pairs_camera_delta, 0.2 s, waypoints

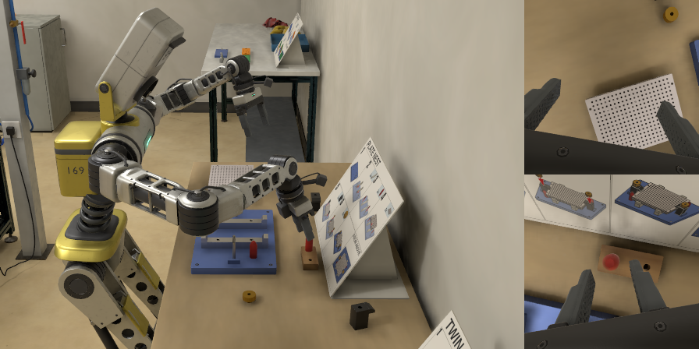R 114 151 1628, 30 81 51, 41 37 -83, 40. L -17 -154 2016, 30 93 23, -47 35 -81, 110. Base. Camera 869, 1 -92 -40

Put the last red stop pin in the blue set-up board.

R: position x=+12 y=+30 z=+19 rotation rx=+0.1 ry=+0.0 rz=+0.2 | L: position x=+0 y=+0 z=+0 rotation rx=-0.4 ry=-0.5 rz=-0.2 | base forward=+0 left=+0 turn_left=+0.0
